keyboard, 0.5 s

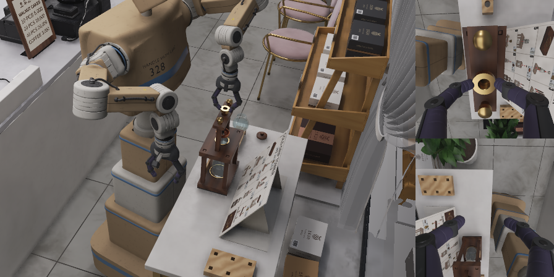R -80 1102 1059, 0 100 0, -94 0 33, 59, tips 0 -39 146, 0 37 147. L 127 1102 1434, -1 100 1, 95 1 -30, 28, tips 0 21 145, 0 -23 145. Base. Camera 1483, 3 66 75, 100 -5 0

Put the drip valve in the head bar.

L> f12 x15
